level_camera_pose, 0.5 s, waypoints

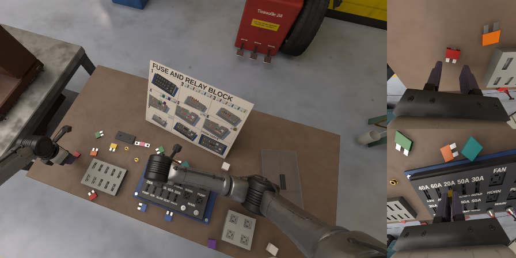R -106 728 87, 0 100 0, 95 0 -32, 8. L -539 775 173, 0 100 0, 85 0 -52, 39. Base. Head -11 69. Camera 1661, 0 93 36, 100 0 0
R474682272500600500595500468008 L365694293500600500585500448039 B500500500 E500500

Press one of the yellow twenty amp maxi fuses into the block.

R473684272500600500595500468000 L365697294500600500585500447039
